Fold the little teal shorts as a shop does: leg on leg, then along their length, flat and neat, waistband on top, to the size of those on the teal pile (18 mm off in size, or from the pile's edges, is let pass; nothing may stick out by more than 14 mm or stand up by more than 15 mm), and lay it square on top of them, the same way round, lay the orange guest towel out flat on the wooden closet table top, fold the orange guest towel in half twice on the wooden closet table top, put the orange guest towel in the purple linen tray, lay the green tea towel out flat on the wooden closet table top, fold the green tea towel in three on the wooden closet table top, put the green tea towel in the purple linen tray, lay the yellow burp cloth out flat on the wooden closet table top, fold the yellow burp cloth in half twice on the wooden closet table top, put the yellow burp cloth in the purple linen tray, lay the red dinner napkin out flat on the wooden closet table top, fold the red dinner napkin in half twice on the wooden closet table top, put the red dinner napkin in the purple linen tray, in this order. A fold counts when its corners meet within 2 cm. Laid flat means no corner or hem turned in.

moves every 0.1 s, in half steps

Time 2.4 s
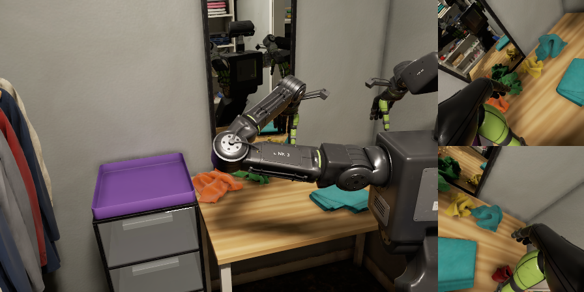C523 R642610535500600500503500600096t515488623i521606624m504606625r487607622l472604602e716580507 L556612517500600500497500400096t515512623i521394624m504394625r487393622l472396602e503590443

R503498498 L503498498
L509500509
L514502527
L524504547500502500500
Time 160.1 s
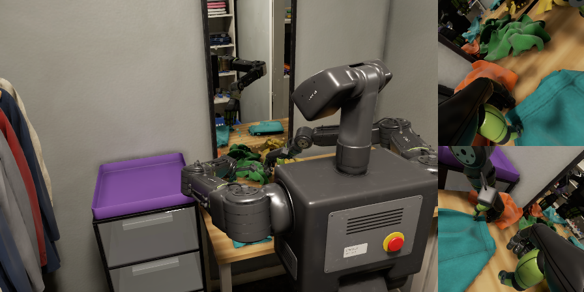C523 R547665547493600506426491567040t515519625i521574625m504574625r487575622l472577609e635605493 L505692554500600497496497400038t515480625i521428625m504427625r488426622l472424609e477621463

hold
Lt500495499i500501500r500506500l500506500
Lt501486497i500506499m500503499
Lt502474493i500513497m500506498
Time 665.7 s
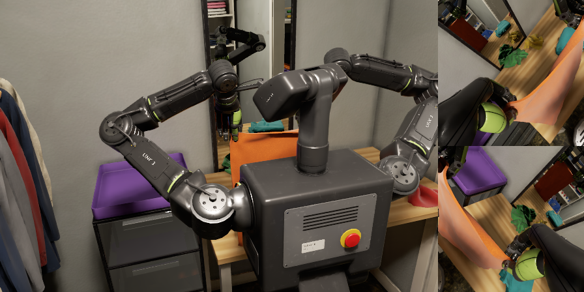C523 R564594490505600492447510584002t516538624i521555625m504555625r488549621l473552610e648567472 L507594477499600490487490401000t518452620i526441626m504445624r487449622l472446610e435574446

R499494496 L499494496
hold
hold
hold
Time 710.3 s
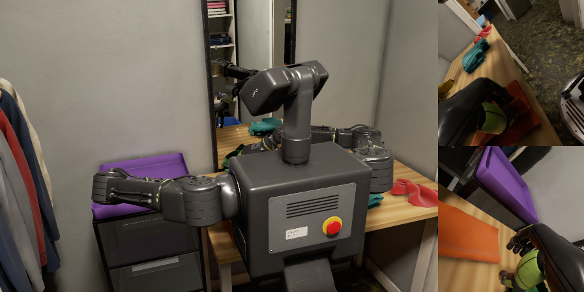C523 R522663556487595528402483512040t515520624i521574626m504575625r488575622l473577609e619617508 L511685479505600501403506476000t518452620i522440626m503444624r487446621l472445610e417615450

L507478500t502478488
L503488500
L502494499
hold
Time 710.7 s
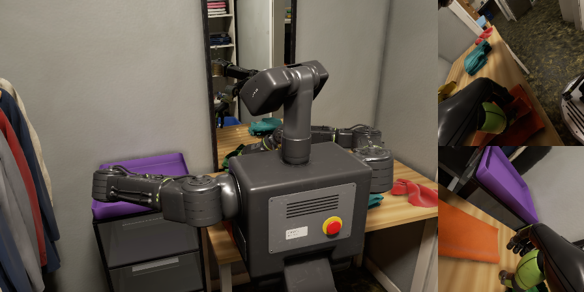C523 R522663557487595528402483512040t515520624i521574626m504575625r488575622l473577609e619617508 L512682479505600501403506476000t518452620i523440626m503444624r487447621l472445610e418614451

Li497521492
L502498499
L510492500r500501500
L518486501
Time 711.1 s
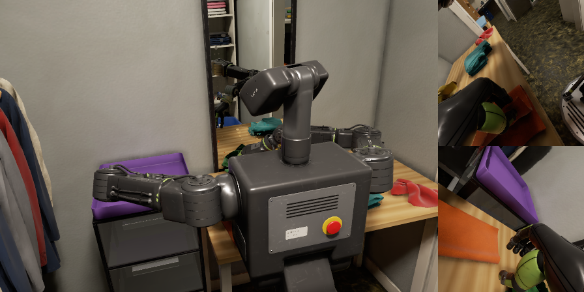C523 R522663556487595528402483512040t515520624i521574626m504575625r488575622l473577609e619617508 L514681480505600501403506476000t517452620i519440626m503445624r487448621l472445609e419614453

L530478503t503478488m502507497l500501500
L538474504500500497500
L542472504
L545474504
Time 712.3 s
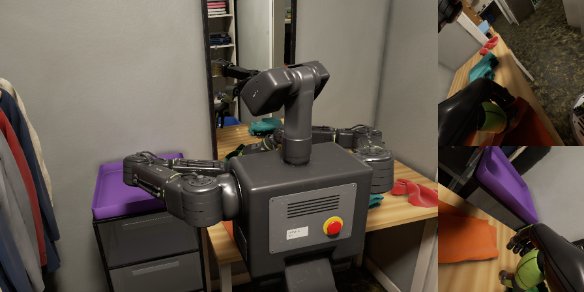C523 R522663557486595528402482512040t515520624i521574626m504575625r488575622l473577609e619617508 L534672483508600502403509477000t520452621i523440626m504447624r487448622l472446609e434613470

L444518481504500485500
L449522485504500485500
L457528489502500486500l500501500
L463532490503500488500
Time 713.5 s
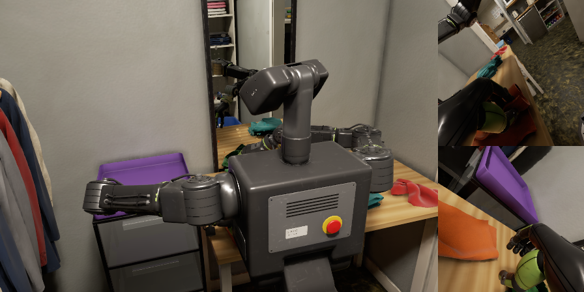C523 R522663556487595528402483512040t515520624i521574626m504575625r488575622l473577609e619616508 L514689478533594508409534478000t520452621i523440626m504447624r487449621l472447609e414619443

L500500497
hold
L502496499
hold
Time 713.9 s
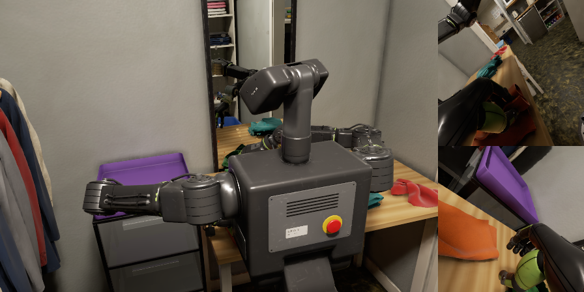C523 R522663556487595528402483512040t515520624i521574626m504575625r488575622l473577609e619616508 L514689478533594508409534478000t520452621i523440626m504447624r487449621l472447609e414619442

hold
hold
hold
L502498499
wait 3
R504506485499496498500t500502500i500498500r500497500l500497500 L503498498t499478488
R508514470495490496500t501506500i500496500m500499500r500494500l500494500 L503498498500500503500t498488494i497515494m500502498r500497500l500497500
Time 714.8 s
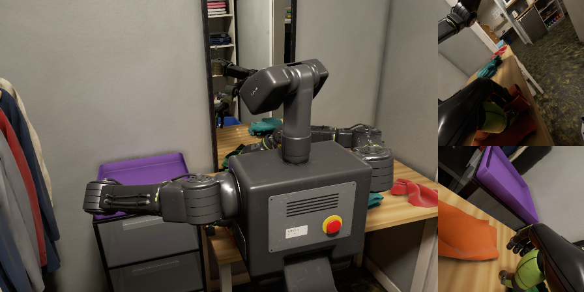C523 R522663555487595528402483511040t515520624i521574626m504575625r488575622l473576609e620616508 L514689478533594508409534478000t520452621i523440626m504447624r487449621l472447609e414619443

R513524453494484495500t500505500i500495500m500495500r500496500l500496500 L503496498t496504501i498506498m500496501r500493500l500495500
R513530443491480494500t500509500i500489500m500489500r500490500l500491500 L503496498499500506500t495516503i498499499m500491501r500490500l500491500
R511534440490478493500t500510500i500488500m500488500r500489500l500490500 L503496498499500506500t495519504i499498499m500490502r500491500l500494500e504492512
R507534445490478493500t500503500i500493500m500495500r500495500l500495500 L500498497499500506500t496518503m501491501r500494500l500494500e501500504
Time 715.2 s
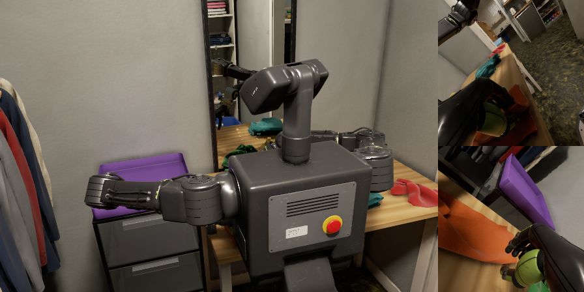C523 R525671543488598519401489497017t515531624i521562626m504563625r487562622l473565609e622621506 L514689478530595507407531478014t515467624i521439625m504438625r487438621l473439609e415617445

R503532450490478493500t500503500i500493499m500495500r500494500l500495500e497510500 L499498496498500507500t499509501i500495500r500495500l500493500e501502502
R500528456490482493500t500503500i500494500m500495500r500495500l500495500 L500496497498500507500t500503500m500498500e502500503
R498528460492488493500t500503500i500494500 L498498497498500507500t501499500e502498503
R497530458494492492500t500504500i500495500m500494500r500494500l500494500 L492500496499500508500e498494501
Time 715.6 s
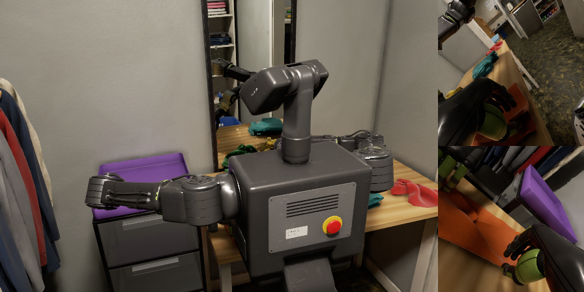C523 R525677535491599512401493486009t515533624i521556626m504559625r487557622l473560609e621621506 L513689478525597506406526477023t515472624i521435625m504435625r487435621l473433609e415616446

R493524460496494491500t500504500i500494500m500495500r500495500l500495500 L488496497499500508500
R491520464496496491500t500504500m500495500r500495500l500494500 L484496495499500508500
R492518471497496492500t500505500m500495500 L482496493499500508500
R493520478495496494500t500505500 L482498493499500508500
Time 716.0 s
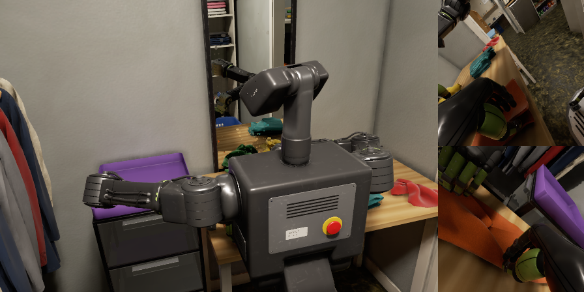C523 R523682527497600509401499483000t515537624i521550626m504553626r487552622l472553609e619623507 L509688477519598505405520477022t515472625i521435625m504435625r487434621l473432609e414614444

R494520485t500505500 L480498493499500508500
R496520491t500502499i500499499m500499499 L477496492499500506500
R494518492t501507498i499493498m500497499r500496500l500496500 L477496492498500504500
R489514491t501513495i499490496m501495498 L481494494498500504500
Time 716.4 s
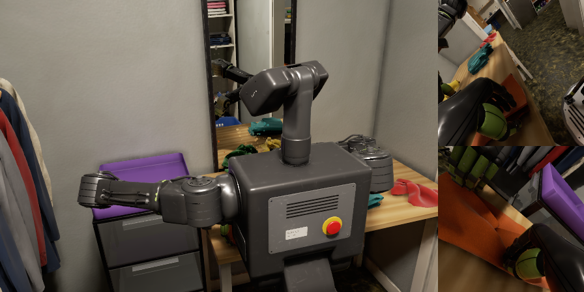C523 R522687525499600507402500482000t515540624i521551625m504550625r487551622l472552610e617625507 L504688476515599504404516477022t515471625i521435625m504435625r487434621l473432609e412612441

R480506493t502517493i499488495m501495498 L488488497499500506500
R471500491 L496482498
R460498490i498489496 L500474500500500503500
R452498488t502515494e454496511 L500468500500500503500
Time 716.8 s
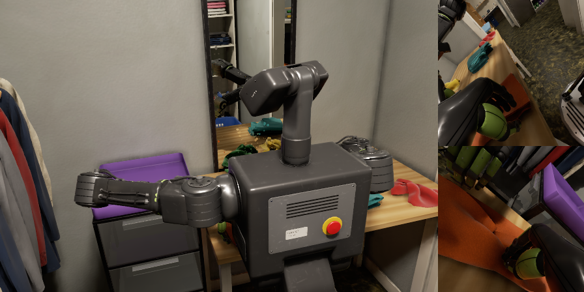C523 R516688523499600507402500482000t515543623i523549625m505548625r487547622l472549609e611626508 L502685476512599503404513476022t515471625i521435625m504435625r487434621l473432609e411610439

R449496488 L500464497500500503500
R449496488 L502464499500500503500t500503500i500498500m500498500r500497500l500497500
R452498488 L508464504499496506500
R455498489 L517462510498492507500t500505500i500495500m500495500r500495500l500495500
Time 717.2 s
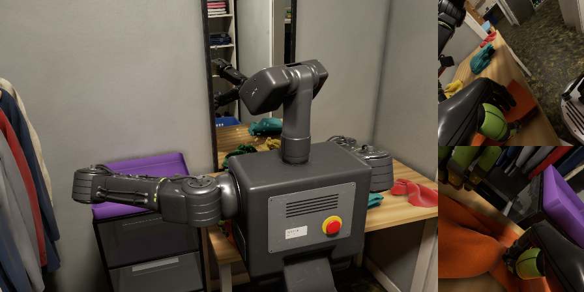C523 R504688521499600507402500482000t515543623i522549625m505548625r487547622l472549609e601626510 L502677476510599503404510475025t515473625i521433625m504433625r487432621l473430609e411606439

R455496489 L527460517496488508500
R455496489 L537462523497486510500t500505500i500495500m500495500r500495500l500496500
R460496490 L539466526499486508500m500496500l500497500
R469496491 L534472522498488507500t500504500i500497500m500496500r500497500l500496500e531478549
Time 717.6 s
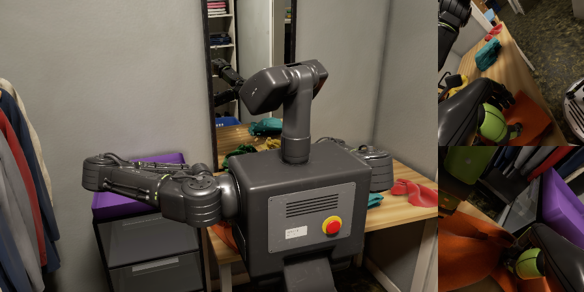C523 R495688519499600507402500482000t515543623i522549625m505548625r487547622l472549609e592627510 L508670481503600501406503466036t515478625i521428625m504428625r487427621l473426610e416602449

R484492495e480494503 L521482515498490507500
R496488498 L510492503
R500480500 L504496499501498502500
R503474500
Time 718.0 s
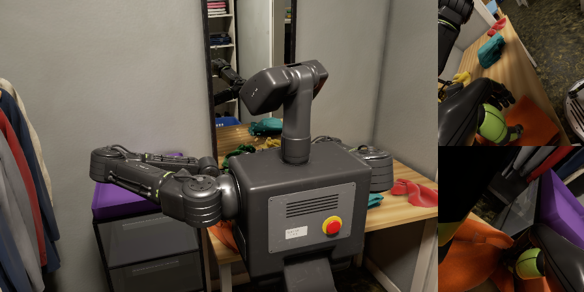C523 R492686518499600507402500482000t515543623i522549625m505548625r487547622l472549609e590625511 L511668483500600500408500462040t515481625i521426625m504425625r487426621l473423610e419599453

R504462505
R505456506
R506452508
R508448511
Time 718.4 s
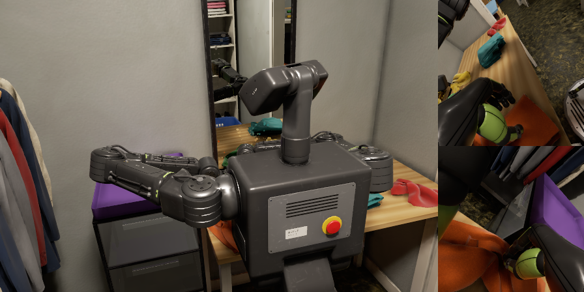C523 R493677520499600507402500482000t515543623i522549625m505548625r487547622l472549609e591621512 L511668483500600500408500462040t515481625i521426625m504425625r487426621l473423610e419599453

R508456511t502513495i498492497m500498499r500503500l500502500
R509466509l500504500
R505480504t502515494i498491496m500498498r500503500
Ri499491496m500497498
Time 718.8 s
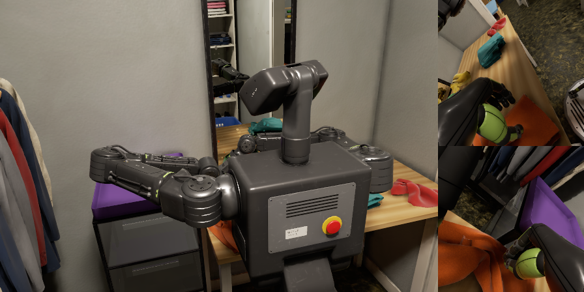C523 R494670522498600507402500482000t514543623i521550626m504549625r487550622l473552609e592618512 L511668483500600500408500462040t515481625i521426625m504425625r487426621l473423610e419599453

hold
hold
R518492504501502502500
R538484514501506504500e540490500
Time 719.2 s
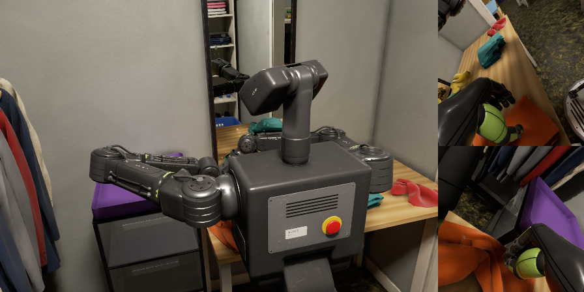C523 R495670522498600507402500482000t514543623i521551626m504549624r487551622l472553609e593618513 L511668483500600500408500462040t515481625i521426625m504425625r487426621l473423610e419599453

R559476524501510509500
R574472530500514510500
R579472534499516513500
R578470532499516513500
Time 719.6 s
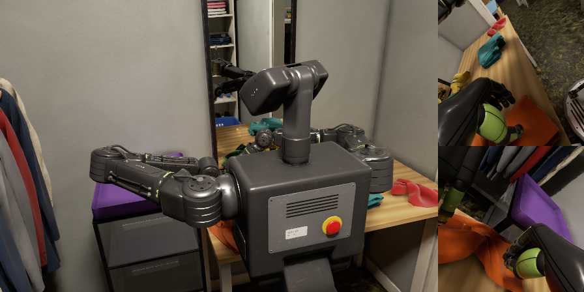C523 R509664529492599508401492492000t514543623i521551626m504549624r487551622l472553609e609617511 L511668483500600500408500462040t515481625i521426625m504425625r487426621l473423610e419599453

R577470531501514512500
R574470530500514510500e571492475
R561476525499512508500e556492479
R543482518500508507500e535494484
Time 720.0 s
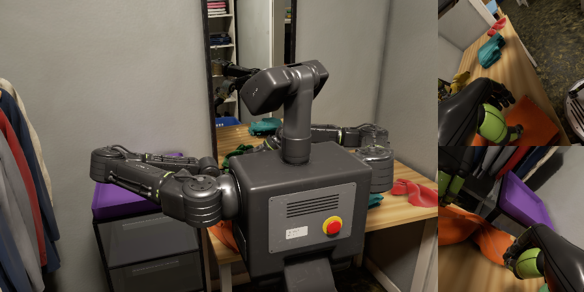C523 R524659536484598509401484502000t514543623i521551626m504549624r487551622l472553609e625615506 L511668483500600500408500462040t515481625i521426625m504425625r487426621l473423610e419599453

R521490509e519500491
hold
hold
hold
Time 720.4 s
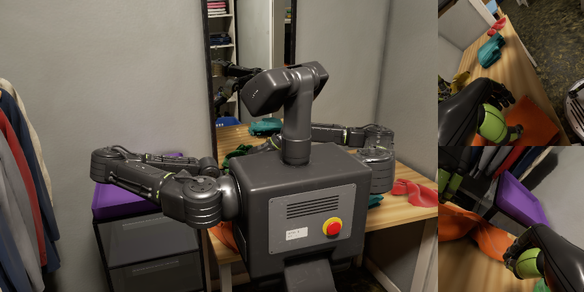C523 R526658537483598510402483504000t514543623i521551626m504549624r487551622l472553609e627615504 L511668483500600500408500462040t515481625i521426625m504425625r487426621l473423610e419600453

R500498497
hold
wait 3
B497499500
B489494500
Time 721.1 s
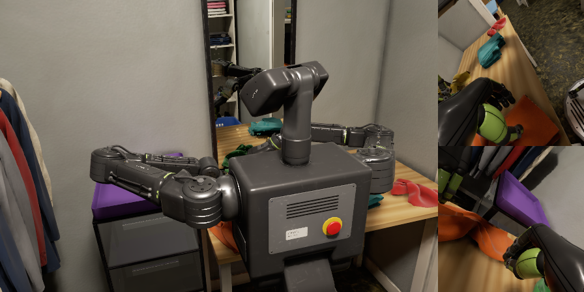C523 R526658537483598510402483504000t514543623i521551626m504549624r487551622l472553609e628615504 L511668483500600500408500462040t515481625i521426625m504425625r487426621l473423610e419600453

R501498494 B478487500
B466481500
B456476499
B450472499
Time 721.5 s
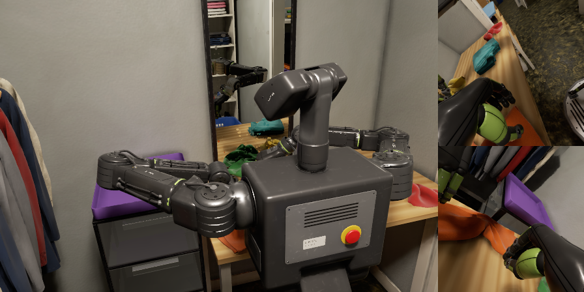C523 R536658525483598510402483504000t514543623i521551626m504549624r487551622l472553609e639615492 L521668471500600500408500462040t515481625i521426625m504425625r487426621l473423610e429599442

B446469499
B445469499
B448471499
B453474500
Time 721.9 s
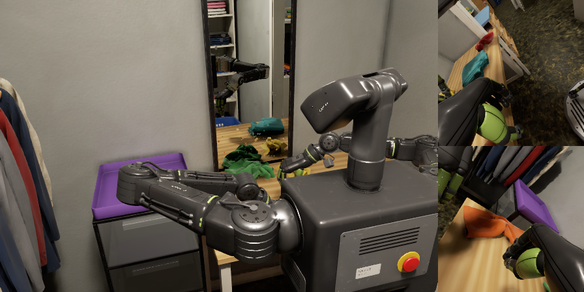C523 R555658505483598510402483504000t514543623i521551626m504549624r487551622l472553609e656615473 L540668451500600500407500462040t515481625i521426625m504425625r487426621l473423610e447600422

B460478500
B470483499
B481489499
hold
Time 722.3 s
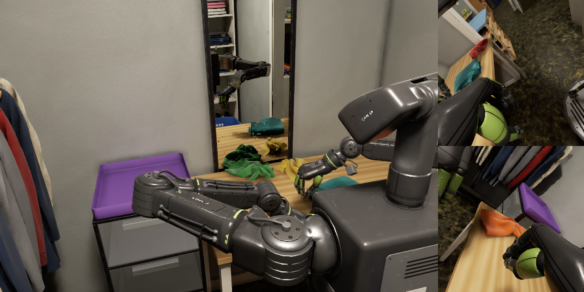C523 R566657493483598510402482504000t514543623i521551626m504549624r487551622l472553609e666615461 L551667439500600501407500462040t515481625i521426625m504425625r487426621l473423610e457600411

hold
hold
hold
hold
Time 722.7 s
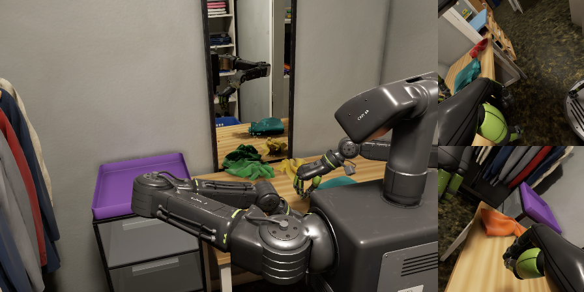C523 R565658495483598510402483504000t514543623i521551626m504549624r487551622l472553609e666615461 L550668441500600500407500462040t515481625i521426625m504425625r487426621l473423610e457600411

hold
hold
hold
hold
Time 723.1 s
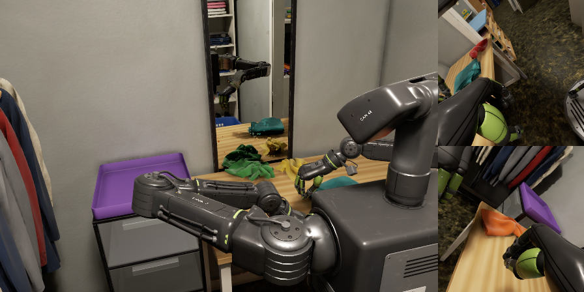C523 R566658494483598510402483504000t514543623i521551626m504549624r487551622l472553609e667615461 L550668440500600500407500462040t515481625i521426625m504425625r487426621l473423610e458600411

hold
L493498500502494499500t500501500i500499500m500499500r500498500l500499500
L484496505504486499500t500503500i500496500m500497500r500496500l500497500
L474498512506476498500
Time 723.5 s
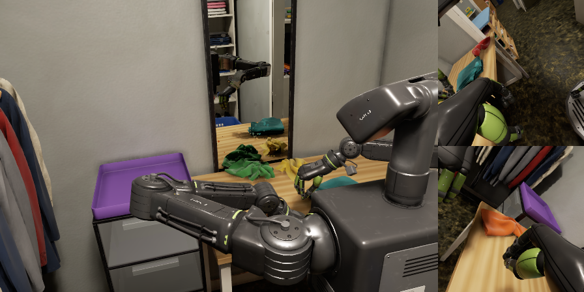C523 R566658494483598510402483504000t514543623i521551626m504549624r487551622l472553609e667615461 L548668441500600502409501458042t515482625i521425625m504424625r487424621l473422610e456600408

L467500516508470497500t500504500i500496500m500496500r500496500l500496500
L464502519509470496500
L467502519510470497500t500504500i500496500m500496500r500496500l500496500
L469502518510468497500
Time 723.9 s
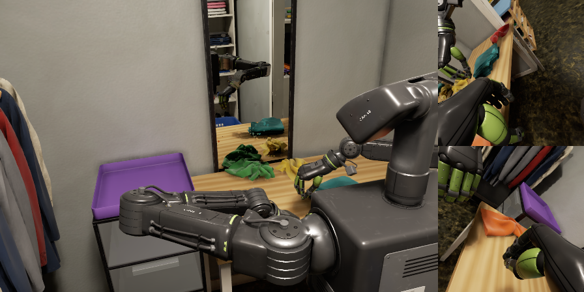C523 R565658494483598510402483504000t514543623i521551626m504549624r487551622l472553609e667615461 L541668445502600508421506439050t515486625i521420625m504420625r487420621l473417610e452605400

L470504517509468496500t500505500i500496500m500496500r500496500l500496500
L470506520509468496500
L471506521509468499500t501505500i500496500m500496500r500496500l500497500
L474504519509468499500
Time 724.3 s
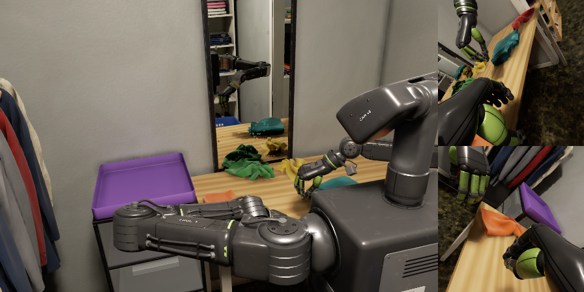C523 R565658494483598510402483504000t514543623i521551626m504549624r487551622l472553609e667615461 L534670450502599515438513422060t515491625i521416625m504416625r487415621l473413610e449610394

L476504518509468496500t500504500i500496500m500496500r500496500l500497499
L479506518509468496500
L479508518510468497500t500504500i500496500m500496500r500496500l500496499e502518503
L480510520509468499500e504518509
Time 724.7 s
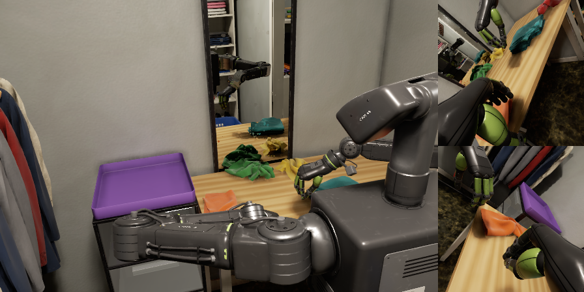C523 R565658494483598510402483504000t514543623i521551626m504549624r487551622l472553609e667616461 L529671454500598522459520411068t515495625i521412625m504412625r487411621l473412609e449614393

L483510520508468497500t500504500i500496500m500496500r500496500l499494498
L484508522509468496500
L485512521510468497500t500504500i500496500m500496500r501496500l499495498
L487512519509468499500
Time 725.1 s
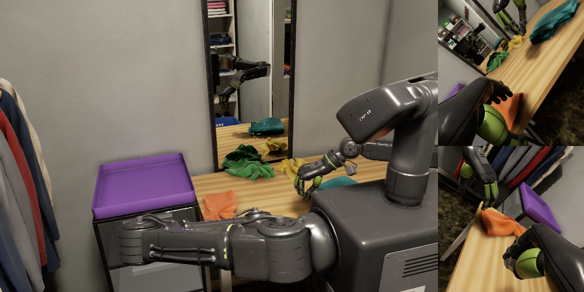C523 R565658494483598510402483504000t514543623i521551626m504549624r487551622l472553609e667615461 L525674459497596528482527405076t515499625i521408625m504408625r487407622l472406607e451620395

L489512518509468499500t500504500i500496500m500496500r500496500l500496498
L489512518510468497500l500497499
L493514518510470497500t500504500i500496500m500496500r500496500l500496498e522530531
L494516519508468497500e528530534
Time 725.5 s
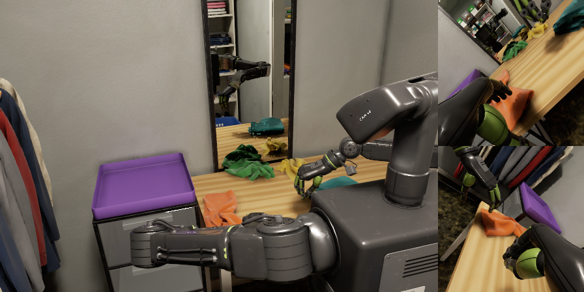C523 R565658494483598510402483504000t514543623i521551626m504549624r487551622l472553609e667615461 L522677464492594533505533406085t515503625i521403625m504403625r487403622l473403606e455627401

L495516521508468497500t500504500i500496500m500496500r500496500l499496498e530532535
L497516520509468499500
L499518518509468499500t500503500i500497500m500496500r500496500l500497499
L501518519509468499500r500498500
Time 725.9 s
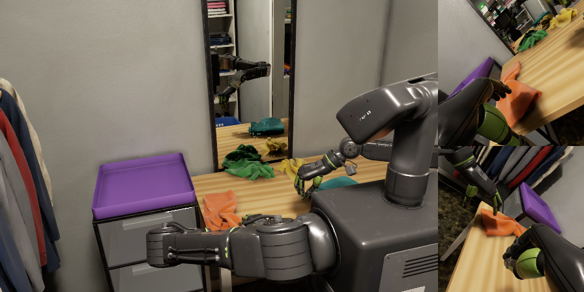C523 R566658494483598510402483504000t514543623i521551626m504549624r487551622l472553609e667615461 L521681469486592536528538412094t515508624i521399625m504399625r487399622l472399604e462635408

L503522520509468499500
L504536519508470501500
L506546518511470505500e553542528
L505542514509476506500
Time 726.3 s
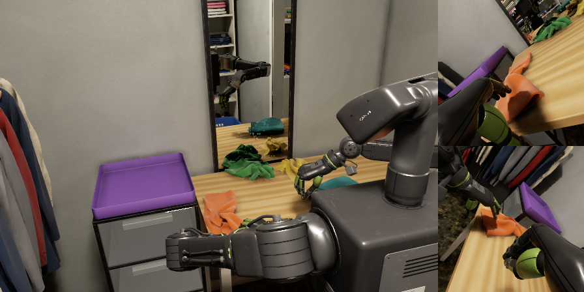C523 R566658494483598510402483504000t514543623i521551626m504549624r487551622l472553609e667615461 L522688473477590538547544424096t515508624i521398625m504398625r487397622l473400604e472644414

L503530510505482504500
L501516504501490502500
L500504500
hold
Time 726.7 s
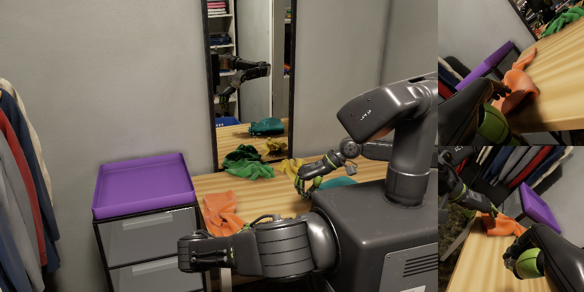C523 R566658494483598510402483504000t514543623i521551626m504549624r487551622l472553609e667615461 L522693475472588537553547429096t515508624i521398625m504397625r487397622l473400604e477648416

hold
hold
hold
L499498498
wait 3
L497502500503500500500
L494504502
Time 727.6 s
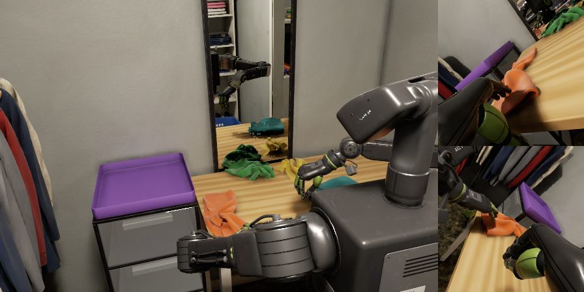C523 R566658494483598510402483504000t514543623i521551626m504549624r487551622l472553609e667615461 L521693475472588538552547429096t515508624i521398625m504397625r487397622l473400604e477648415

L492508503502500503500
L491512504502500503500
L494514502504500502500
L497510500
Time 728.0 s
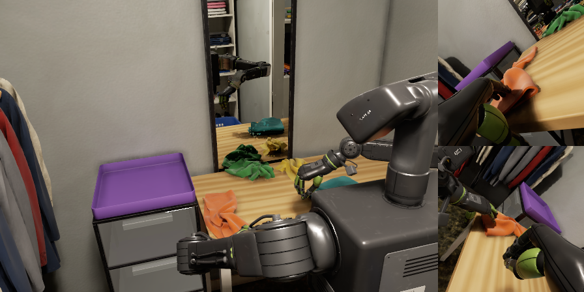C523 R566658494483598510402483504000t514543623i521551626m504549624r487551622l472553609e667615461 L520696476470587540552550430096t515508624i521398625m504397625r487397622l473400604e477648415

L499508498
L499510498
L500510497501502502500
L502506496505506504500m500501500
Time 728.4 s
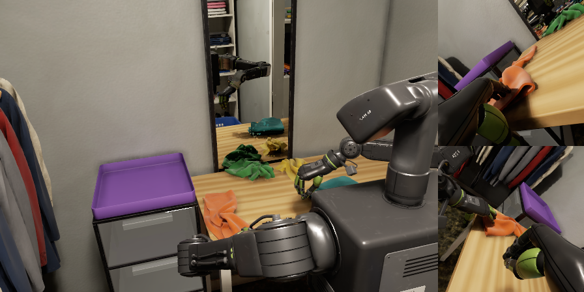C523 R566658494483598510402483504000t514543623i521551626m504549624r487551622l472553609e667615461 L520698476470586541551551430096t515508624i521397625m504397625r487397622l473400604e477649414

L501506492508508504500i500501500
L502506489509510506500m501502500
L502506486509510506500
L504504482509510506500i500503501m501503500r500501500l499499500e495500496
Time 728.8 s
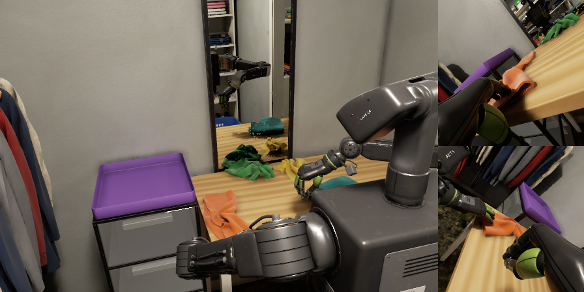C523 R566658494483598510402483504000t514543623i521551626m504549624r487551622l472553609e667615461 L520699475469582548544557431096t515508624i521397625m504397625r487397622l473400604e476650412

L506504481509510506500e495500496
L504504482509510506500t500499500i500504501m500503500e495502494
L504506482511510505500m500503500e496502491
L503504483511512505500t500498501r500504500l500503501
